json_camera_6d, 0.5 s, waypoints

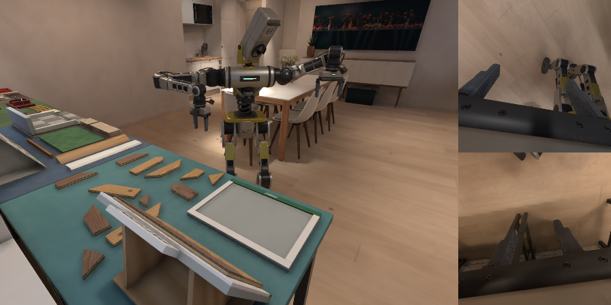R -157 -140 1330, 1 90 44, 83 24 -50, 61. L 528 -310 1264, 1 90 43, -100 3 -4, 110. Base. Camera 531, -1 -90 -44
{"right": {"position": [-0.157, -0.140, 1.330], "rotation": [0.554, -0.369, 0.747, 0.833, 0.238, -0.500], "gripper": 0.061}, "left": {"position": [0.528, -0.310, 1.264], "rotation": [0.054, 0.434, -0.899, -0.999, 0.031, -0.045], "gripper": 0.110}, "base": [0.000, 0.000, 0.000]}

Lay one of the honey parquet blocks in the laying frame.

{"right": {"position": [-0.158, -0.140, 1.330], "rotation": [0.554, -0.368, 0.747, 0.833, 0.237, -0.500], "gripper": 0.061}, "left": {"position": [0.527, -0.309, 1.263], "rotation": [0.054, 0.436, -0.898, -0.999, 0.032, -0.044], "gripper": 0.110}, "base": [-0.010, 0.000, 0.079]}
